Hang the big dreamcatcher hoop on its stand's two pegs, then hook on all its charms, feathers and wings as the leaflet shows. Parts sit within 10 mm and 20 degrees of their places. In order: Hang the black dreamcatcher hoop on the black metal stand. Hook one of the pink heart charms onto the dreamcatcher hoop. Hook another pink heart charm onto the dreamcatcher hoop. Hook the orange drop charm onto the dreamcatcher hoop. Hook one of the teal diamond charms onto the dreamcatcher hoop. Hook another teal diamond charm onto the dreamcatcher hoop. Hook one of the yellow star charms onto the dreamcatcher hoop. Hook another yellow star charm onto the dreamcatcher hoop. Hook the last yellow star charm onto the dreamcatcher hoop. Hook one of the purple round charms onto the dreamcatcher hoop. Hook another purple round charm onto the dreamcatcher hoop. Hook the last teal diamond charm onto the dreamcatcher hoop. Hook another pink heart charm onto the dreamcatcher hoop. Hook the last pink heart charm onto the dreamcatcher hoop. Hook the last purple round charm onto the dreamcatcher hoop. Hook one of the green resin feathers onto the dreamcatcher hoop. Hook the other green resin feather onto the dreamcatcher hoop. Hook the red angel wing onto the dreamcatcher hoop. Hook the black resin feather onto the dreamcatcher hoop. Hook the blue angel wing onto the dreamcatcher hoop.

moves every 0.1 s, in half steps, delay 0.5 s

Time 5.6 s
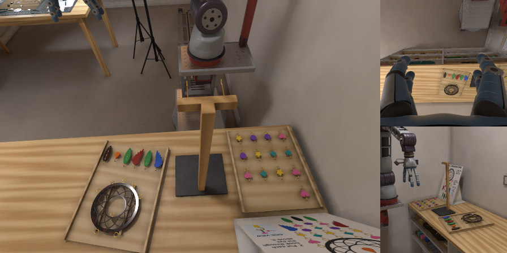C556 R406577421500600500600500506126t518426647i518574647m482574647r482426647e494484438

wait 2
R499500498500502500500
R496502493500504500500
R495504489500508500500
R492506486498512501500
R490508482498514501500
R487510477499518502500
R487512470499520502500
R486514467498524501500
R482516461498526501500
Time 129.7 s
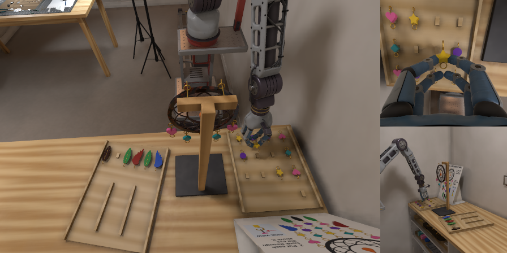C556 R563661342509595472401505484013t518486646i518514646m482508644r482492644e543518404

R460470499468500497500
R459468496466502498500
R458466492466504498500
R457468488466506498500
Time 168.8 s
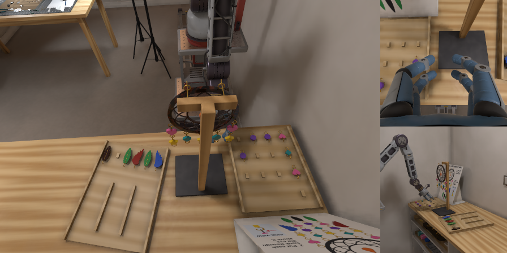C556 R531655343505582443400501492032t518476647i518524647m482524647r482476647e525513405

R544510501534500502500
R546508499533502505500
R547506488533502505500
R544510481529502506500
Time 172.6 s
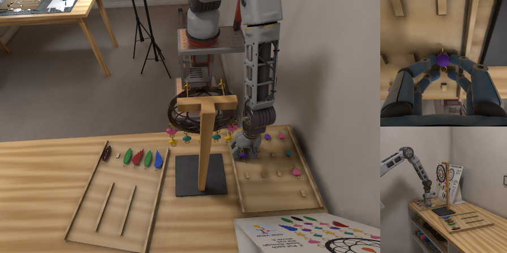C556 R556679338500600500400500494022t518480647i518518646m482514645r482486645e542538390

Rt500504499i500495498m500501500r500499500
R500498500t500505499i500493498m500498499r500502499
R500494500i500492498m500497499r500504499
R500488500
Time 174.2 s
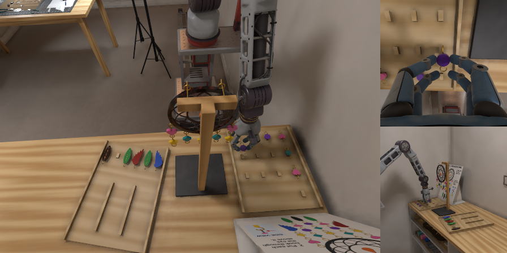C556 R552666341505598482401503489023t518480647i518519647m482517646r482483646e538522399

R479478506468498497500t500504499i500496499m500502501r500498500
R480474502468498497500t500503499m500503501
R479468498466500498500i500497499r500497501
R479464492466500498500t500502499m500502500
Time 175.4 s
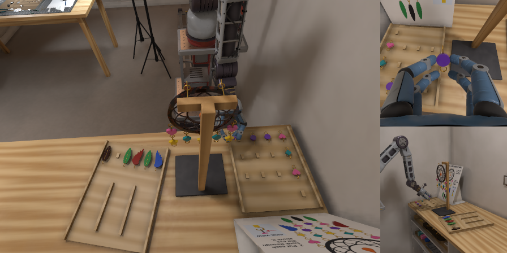C556 R539650340511565425401499484023t518480647i518519647m482517646r482483646e529517402

R476468484465504496500i500496499m500503501r500497501
R478468482465504496500t500502499i500497499m500503501
R476468482465504496500m500503500r500498500
R475474478468504497500i500497499
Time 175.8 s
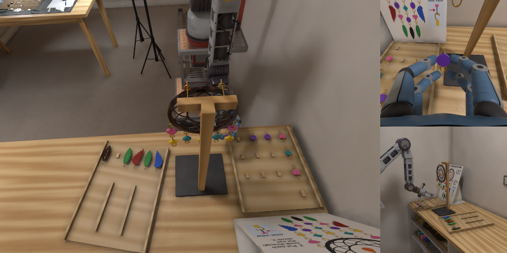C556 R533645338511546412401499487022t518481647i518519647m482513645r482487645e525523397

R469482465470504496500r500498500
R471490459474504497500r500499500
R479492465480504497500t500504499i500494499m500498500r500502500
R489494476489502499500t500505498i500492498m500496499r500505499
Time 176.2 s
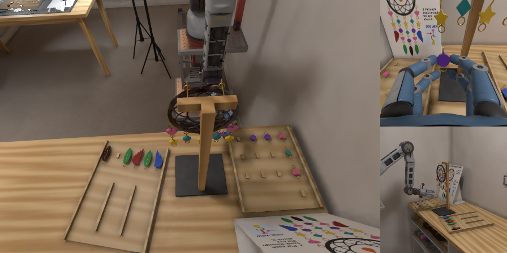C556 R528638335509523403400499491023t518480647i518519647m482516646r482484646e522530392

R496498487t500506498m500495499
R500500494t500505498m500497499r500502499
Rt500504499i500495498m500501500r500499500
R500500500t500503500r500498501
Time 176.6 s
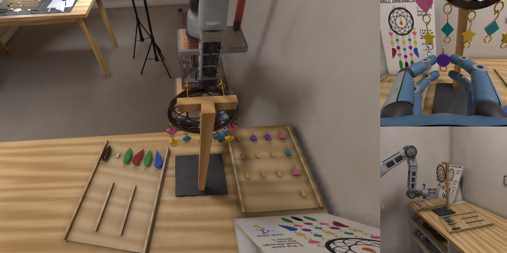C556 R522633328506503400400500494023t518480647i518519647m482518646r482483646e518537387

Ri500496499m500503501r500497501
Rt500502499i500497499
R499500498m500502501r500498501
R501498496t500502499
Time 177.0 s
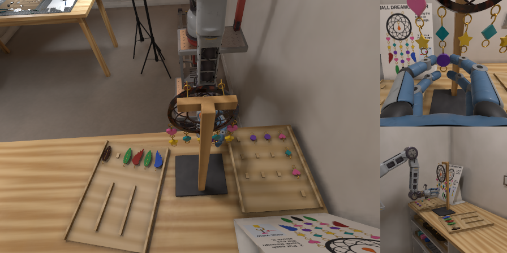C556 R521633325506500400400500494022t518481646i518519647m482513645r482487645e517538387

R502496491i500497499m500502500r500498500
R502498487m500501500r500500499
R502500485
R500500487t500504499i500495499m500498500r500502500
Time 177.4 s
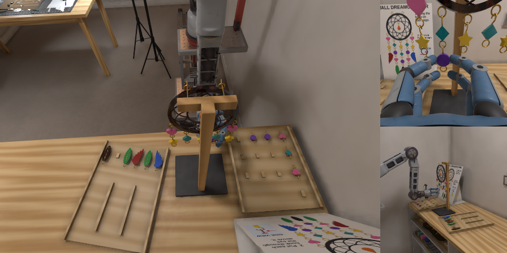C556 R521633325506500400400500494023t518480647i518519647m482516646r482484646e517538387

R501500489t500505498i500493498m500496499r500503499
R500500492
R502500491
R500500492t500503499i500494498m500501500
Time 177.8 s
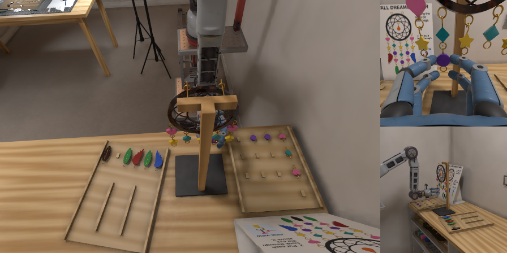C556 R521632323506500400400500494023t518480647i518519647m482518646r482483646e518538387

R500502494m500501500r500499500
hold
R500504500t500504499m500499500r500500501
R500504500i500494498r500501500
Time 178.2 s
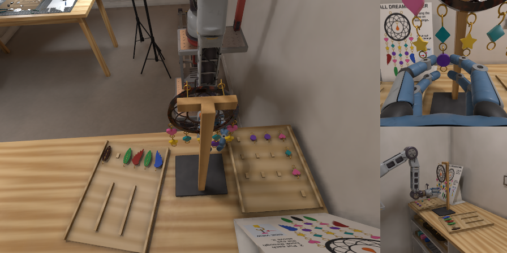C556 R522632321506500400400500494022t518481646i518519647m482514645r482486645e518538387

R500506500
R501506502
hold
Rm500501500
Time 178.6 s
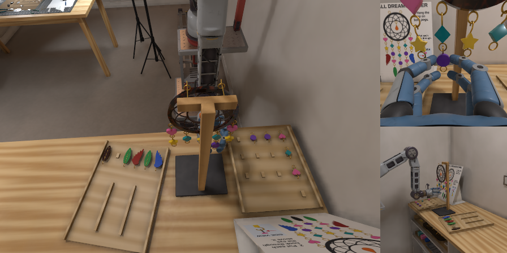C556 R522633320506500400400500494022t518481646i518519647m482515645r482485645e518538387

Ri500495499r500499501
Rt500503499i500496499m500502500
hold
Rt500502500i500498499m500501500
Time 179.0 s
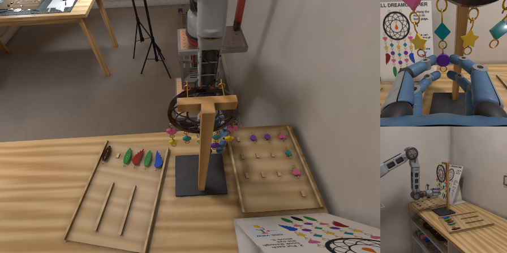C556 R522634320506500400400500494022t518480646i518518647m482514645r482486645e518539386

Rt500500501i500499500m500499500r500501499
Rt500499500i500501500m500499500r500500499
Rm500501500
Rt500499499i500501500r500498500
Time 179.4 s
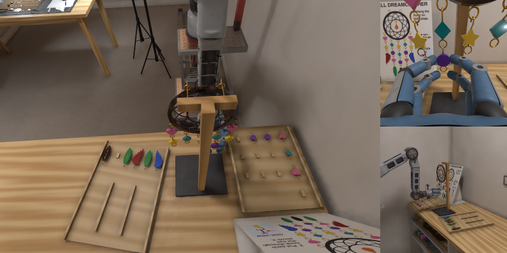C556 R522634320506500400400500494022t518481646i518519647m482515645r482485646e518539386

Rt500498499i500501499m500502500r500498500
Rt500496500i500504500m500504500r500495500
Rt500497500m500506501r500493501
Rm500506501r500493501
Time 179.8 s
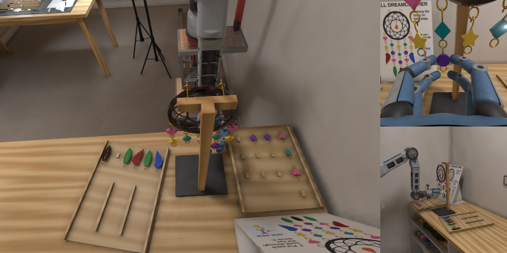C556 R522634320506500400400500494025t518479647i518520647m482515645r482485645e518539386

Ri500502500m500505501
R501500502r500497501
R500500506
R499498511
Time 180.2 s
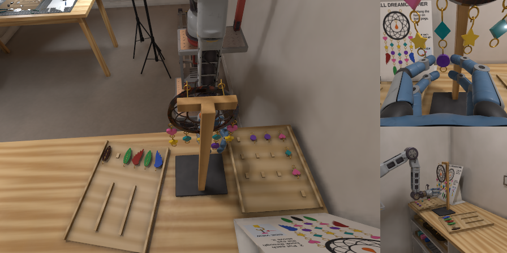C556 R522634320506500400400500494031t518476646i518523647m482519645r482481645e518539386

R498498515m500501500
R497500520
R497502526
R498502528
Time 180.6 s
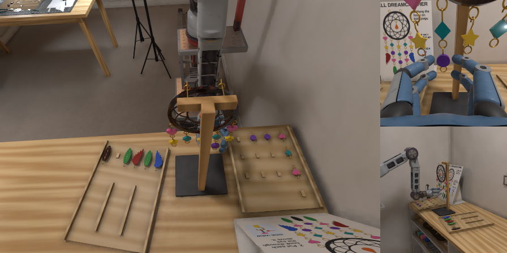C556 R522634321506500400400500494033t518476646i518524647m482523646r482476646e518539386

R498498530
R499498523
hold
hold
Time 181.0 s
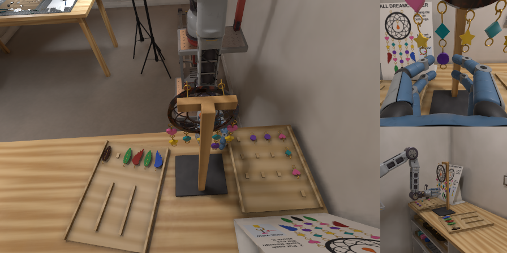C556 R521634325506500400400500494033t518476646i518525647m482524646r482476646e517539386

R500502500
hold
R502502501502500499500
R509506503506498500500
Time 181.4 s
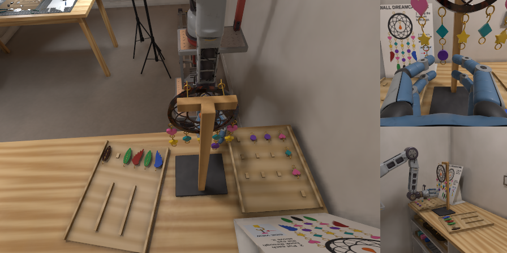C556 R521634329506500400400500494033t518476646i518525647m482524646r482476646e517539386

R519512509515496502500
R527518515524496503500
R533520519529494506500
R537524518533494505500
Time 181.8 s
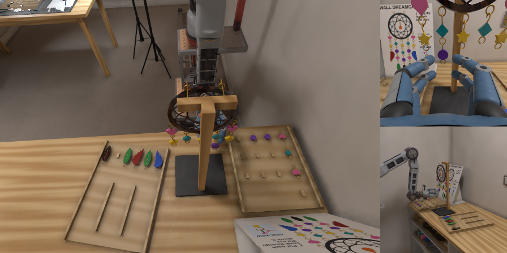C556 R521634329506501400400500494033t518476646i518525647m482524646r482476646e517539386

R541522517533494505500
R544518516535492504500
R545514518535492504500
R546512522535492504500
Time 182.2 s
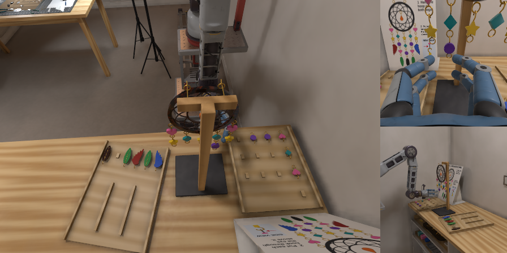C556 R526638332509515402400499491033t518476646i518525647m482524646r482476646e521534389

R544516529535494504500
R539518534533494505500
R535524540533494505500
R530532545535494504500
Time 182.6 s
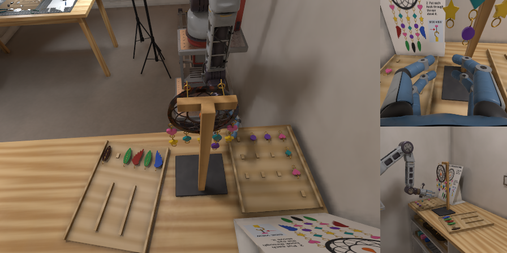C556 R535642336513538408401498485033t518476646i518525647m482524646r482476647e527524396

R529538548535494506500
R526542551535494506500
R523542549535496504500
R520542546535498504500
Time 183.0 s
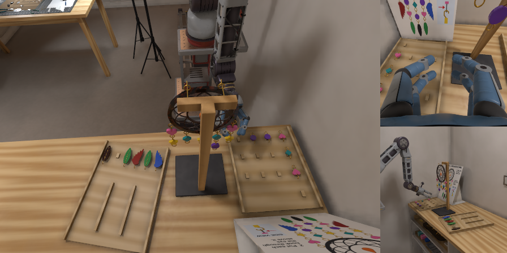C556 R544647343515559420402499481033t518476646i518525647m482524646r482476646e532516403

R523540541535498504500
R525536534535500504500
R526530530535502504500
R527524527535504504500
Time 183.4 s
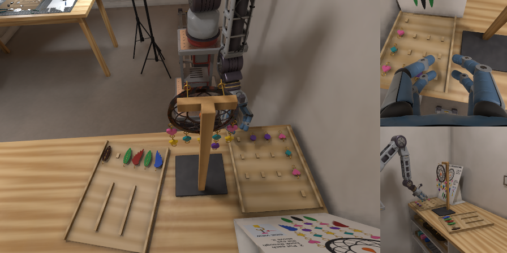C556 R549656354515577438403501477033t518476646i518525647m482524646r482476646e536514406

R528518523535506504500
R530512518533508505500
R531506514531510507500
R532502509531510507500
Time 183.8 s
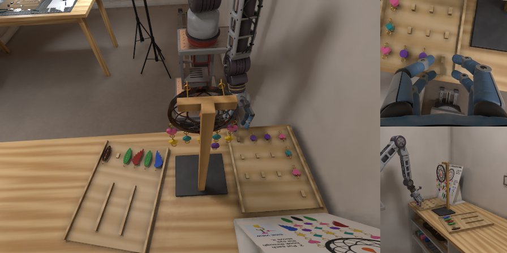C556 R554664362512590458403503478033t518476646i518525647m482524646r482476647e540515407

R535500500529510508500
R541496490528512508500
R541500475521510506500
R536514460512508505500
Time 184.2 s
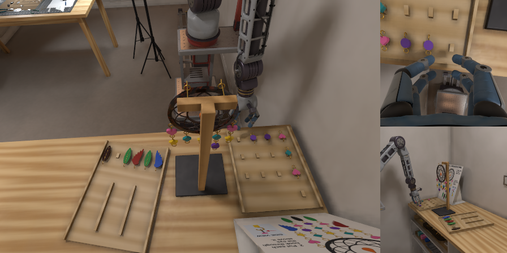C556 R560667367507598480401504484033t518476646i518525647m482524646r482476647e545516407

R525530459
R513536473
R502530491
hold
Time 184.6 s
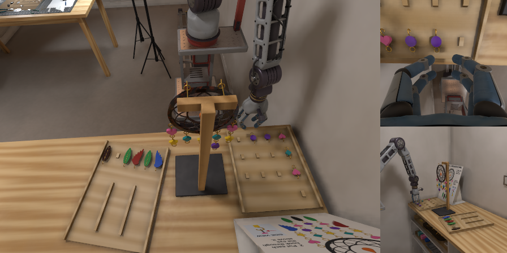C556 R567667365501600498400501492033t518476646i518525647m482524646r482476647e550519406

hold
hold
hold
R499504498
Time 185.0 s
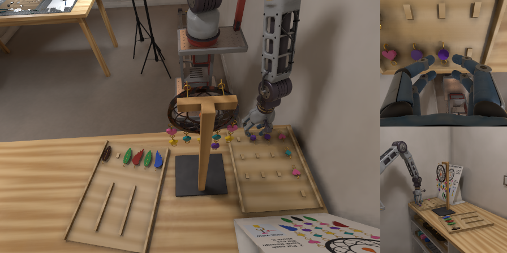C556 R571673360500600500400500494033t518476646i518525647m482524646r482476647e553527401

R502508499
R502514499
R501516502
R500520500
R500520500
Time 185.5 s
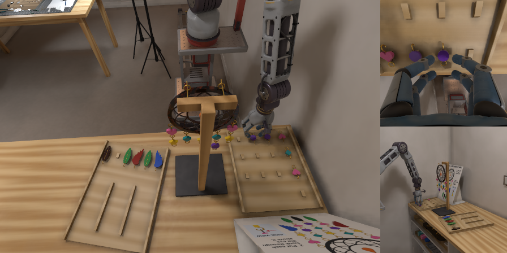C556 R571673360500600500400500494033t518476646i518525647m482524646r482476647e553527401

R500516500
R500510500
R500506500
R500504500
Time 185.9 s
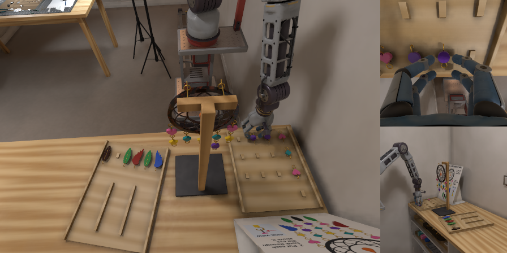C556 R571676360500600500400500494033t518476646i518525647m482524646r482476647e554530399

hold
hold
hold
Rt500503500i500496500m500497500r500503500
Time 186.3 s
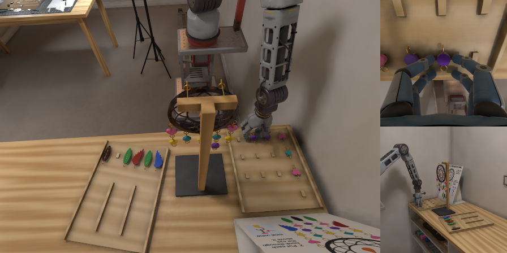C556 R571679360500600500400500494033t518476646i518525647m482524646r482476646e554532398

Rt500505500i500494500m500496500r500505500
Rm500496500
Rt500501500i500498500m500499500r500501500
Rt500504499i500494498m500494499r500506499
Ri500493497m500494498r500506498
Ri500494498m500495499
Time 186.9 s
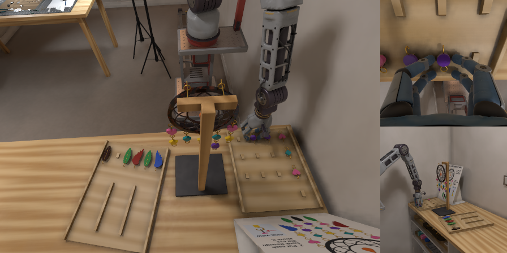C556 R571680360500600500400500494028t518478646i518522647m482522646r482478647e554532398

Rt500504499i500494498m500497499
hold
Rt500505499i500494499r500501500
Rm500499500
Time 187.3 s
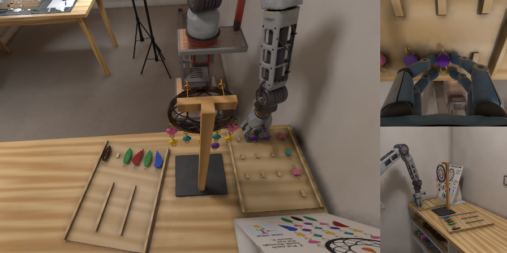C556 R571680360500600500400500494022t518480646i518519646m482517646r482483646e554532398

hold
hold
R498496501t500503499i500495499m500501501r500499501
R498490501t500502499i500496499m500502501r500498501
R500482500i500497499m500503501r500497501
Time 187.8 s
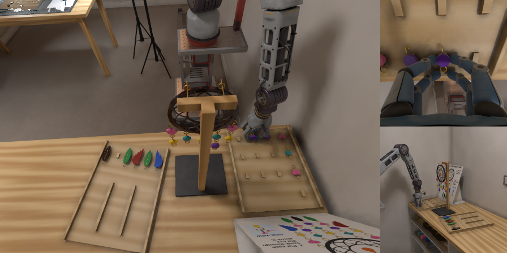C556 R571680360500600500400500494022t518481647i518519647m482515645r482486645e554532398

R500474500t500501499
R491456505495498497500m500502500
R480446510488496495500t500503499i500495498m500499499r500501499
R467458510481494493500t500505499i500494498m500497499r500503499
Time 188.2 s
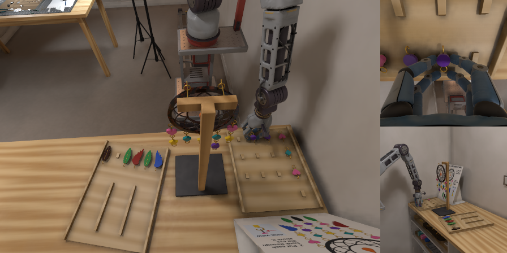C556 R571679360500600500400500494022t518481647i518519647m482515645r482486645e554531398

R461480508477492492500i500493498
R456492505472490492500
R457492502471490492500
R458490500469492495500r500501500
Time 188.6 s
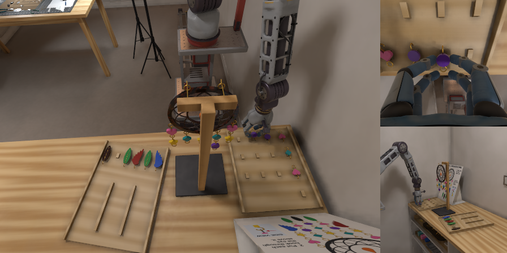C556 R569671361502600496400501493023t518480646i518519647m482517646r482484646e551523403

R458484498469494495500i500495499
R455480497468494497500t500504499m500501500r500499500
R456478492468496497500t500503499i500496499
R459472487466498498500i500496499m500502501r500497501
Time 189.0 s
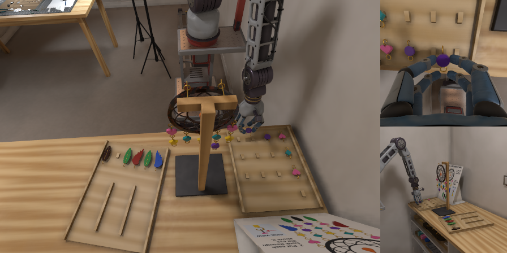C556 R560667361508597478401505486022t518481647i518519646m482514645r482486645e545517406

R458468483466500498500t500502499i500497499m500503501
R458464479466502498500i500496499m500502501
R456460471466504498500t500503499
R456458465466506498500t500504499i500494498m500498499r500502499
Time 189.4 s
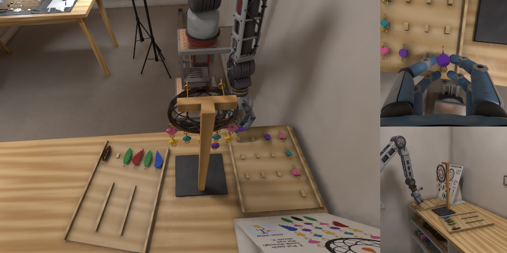C556 R552663360512589457402504480022t518481647i518519647m482515645r482486645e539515406

R453460462466506498500t500505499i500493498m500497499r500503499
R450468467466506498500i500492498m500496499r500504499
R446474472466504498500
R444478479466504498500i500494498m500499500r500501500
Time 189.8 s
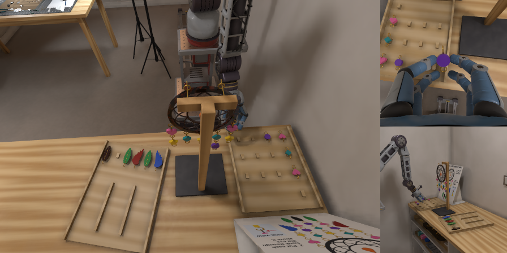C556 R543655355513576436402501481023t518480646i518519647m482517646r482484646e532514406

R440480487465504496500t500503499i500496499m500502501r500498501
R438480489467504495500m500503501r500496501
R437480483467506493500t500502499i500497499m500504501
R442476473465506494500
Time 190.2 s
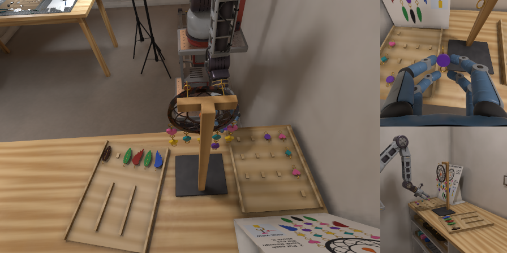C556 R533648347512559420401499485022t518481647i518519647m482514645r482488645e525516402

R447472462465506494500i500498499r500498500
R448470453465504496500i500497499
R445472448466504498500t500504499i500494498m500498499r500502499
R442480444470504498500t500505499i500492498m500496499r500504499
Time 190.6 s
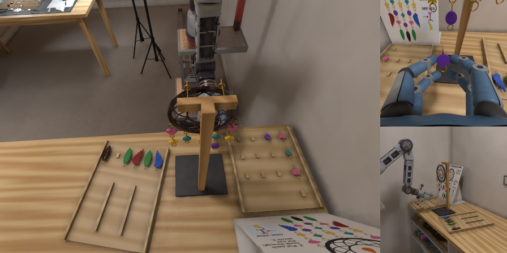C556 R520642344510538408401499488022t518481647i518519647m482516646r482485645e513524396

R446486443476504497500
R457490452482502497500
R471490467487502500500i500494498m500499500r500501500
R488494481t500503499i500496499m500502501r500498501
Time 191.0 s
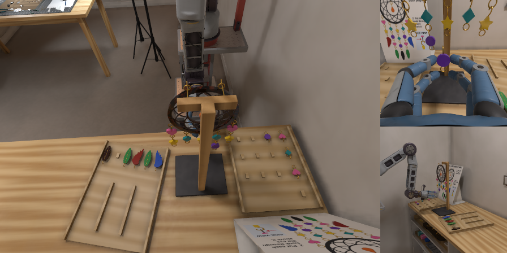C556 R509636335508514401400499492023t518481646i518519647m482517646r482484645e503532391

R499498490m500503501r500497501
R501500496t500502499i500497499m500503501r500497501
Rm500503500
Ri500498499r500498500
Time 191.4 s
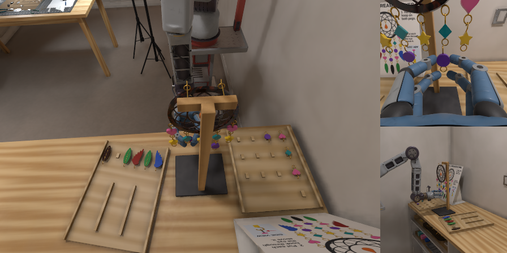C556 R499633325506501400400500494022t518481647i518519647m482513645r482487645e496538390

Rm500502500
Rt500503499i500495499m500499500r500501500
R502498499t500505499i500492498m500496499r500504499
R503498497
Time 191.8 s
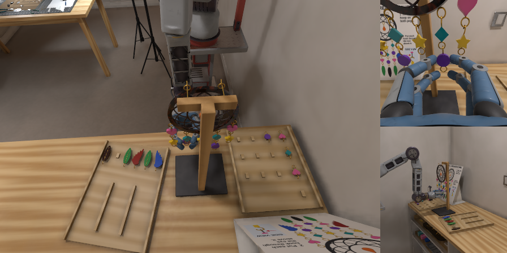C556 R499632323506500400400500494023t518481647i518519647m482517646r482485646e496538389

R504498493m500496499
R504500486t500504499i500494498m500499500r500501500
R502500487t500503499i500495499m500501501r500498501
R501502489i500496499m500503501r500497501
R499500490t500502499i500497499m500503501r500497501
R501500489
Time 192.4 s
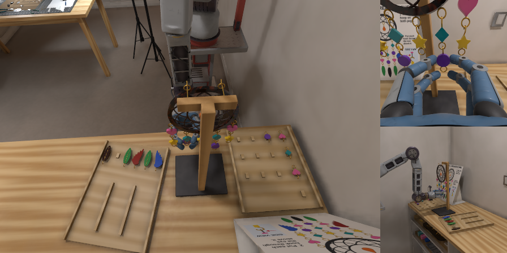C556 R500632323506500400400500494022t518481647i518519647m482514645r482487645e497538389

R500500492i500497499m500502500r500498500
R500502494m500502500
R501502496i500498499
R501504498i500496499m500499500r500501500
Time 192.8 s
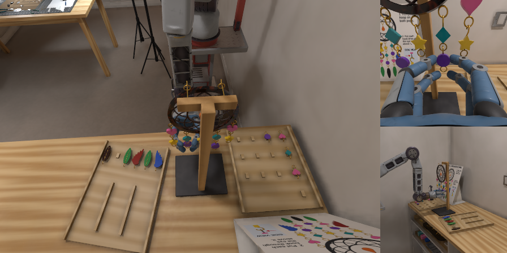C556 R500632320506500400400500494022t518481647i518519647m482515646r482485645e497538389

R501504502t500504499i500493498m500497499r500503499
R499504502t500505499i500492498m500495499r500505499
R499504502
R499506502i500494498m500499500r500501500
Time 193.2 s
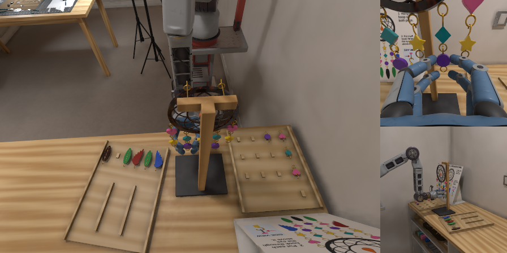C556 R500632319506500400400500494023t518481647i518519647m482517646r482484646e498538389

Rt500503499i500495499m500501501r500498501
Ri500496499m500503501r500497501
Rt500502499i500497499r500497501
Rm500503500
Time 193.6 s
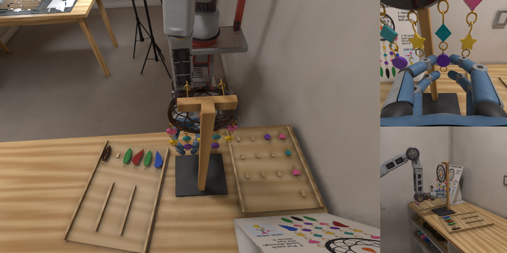C556 R500633319506500400400500494022t518481647i518519647m482515645r482486645e498539388

Rt500502499i500498499
Rt500501500i500499500m500499500r500501500
Rt500500501i500500501r500501500
Rt500499500i500501500m500499500r500500499
